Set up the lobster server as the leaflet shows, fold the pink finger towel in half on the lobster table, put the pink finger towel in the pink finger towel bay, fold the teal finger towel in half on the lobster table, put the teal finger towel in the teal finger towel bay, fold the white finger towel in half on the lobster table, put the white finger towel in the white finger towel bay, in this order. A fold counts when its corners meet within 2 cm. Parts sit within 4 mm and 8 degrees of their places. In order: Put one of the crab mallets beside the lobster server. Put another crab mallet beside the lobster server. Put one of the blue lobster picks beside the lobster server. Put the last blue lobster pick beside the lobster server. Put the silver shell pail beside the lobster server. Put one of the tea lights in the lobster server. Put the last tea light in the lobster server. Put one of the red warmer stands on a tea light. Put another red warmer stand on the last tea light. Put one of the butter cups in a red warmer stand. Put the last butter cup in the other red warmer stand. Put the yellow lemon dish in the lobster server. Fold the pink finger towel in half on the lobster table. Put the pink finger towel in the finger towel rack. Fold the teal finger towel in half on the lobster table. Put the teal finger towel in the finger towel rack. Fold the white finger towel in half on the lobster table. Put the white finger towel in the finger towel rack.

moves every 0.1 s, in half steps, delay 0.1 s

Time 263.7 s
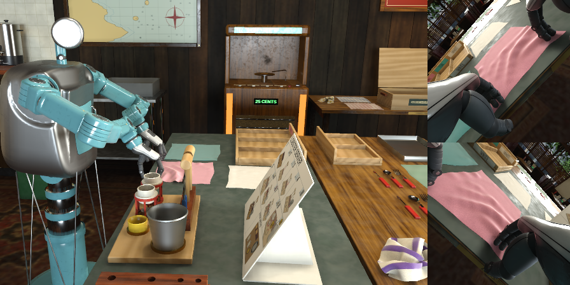C517 R436648622494600499600506497036t515521624i521573626m504573625e408583551 L433648670493600503401493512036t515479624i521428625m504427625e405602746

R484508499i501500500
R484508499i501498500
R484508499i500495499 Li500501499
R484506499i500493499
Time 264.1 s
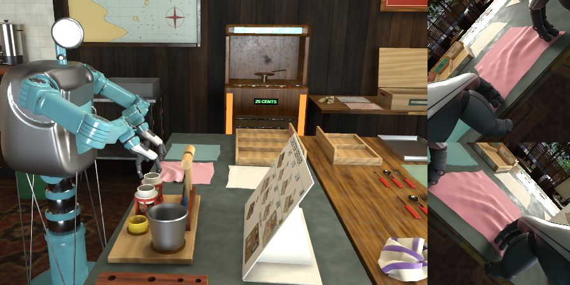C517 R434648622495600499600505497039t515521624i522579626m504573625e407584551 L434648670493600502401493512036t515479624i521428625m504427625e405602746

R484506499i500491499 Li501501500
R486506498i500491499
R488506498
R490508499i499493499
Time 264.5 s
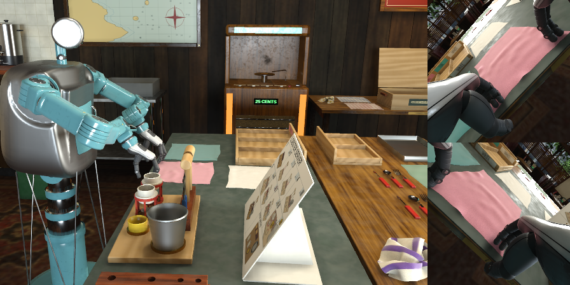C517 R432648622494600499600506497036t515521624i522573626m504573625e407584551 L433648670493600503401493512036t515479624i521428625m504427625e405602746

R492506500
Li500501500
hold
Ri500496499
hold
R496500499m500499500 L498496499
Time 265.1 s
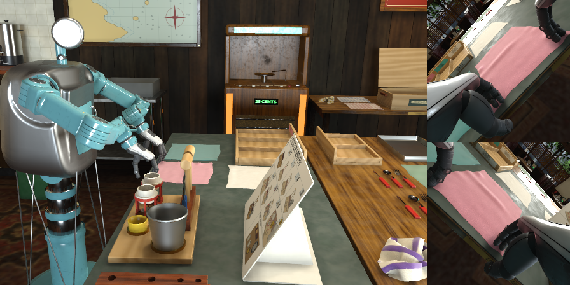C517 R431648622494600499600506497035t515521624i521571625m504573625e407584551 L433648670493600503401493512036t515479624i521428625m504427625e405602746

R496490499 L500484500
R507478498i500502500 L513476500
R522472496i500504501 L528474498501500498500i500499500
R537480497501500498500 L541482496
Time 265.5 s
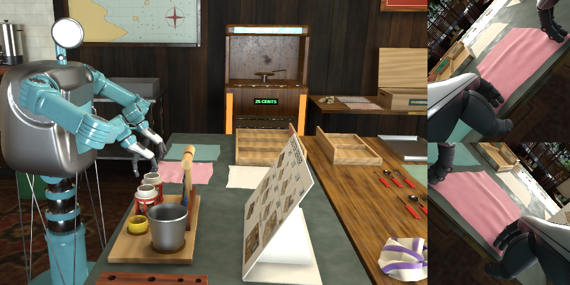C517 R432645622493600499600507497034t515521624i521569625m504572625e407582550 L435645670493600503401493512036t515479624i521429625m504427625e407600745

R545492497499500498500 L549492496499500496500
R547498496499500498500i500501500 L551498497
R547500496501500496500e505488504 L551500497499502496500
R547502496501500496500 L552500495
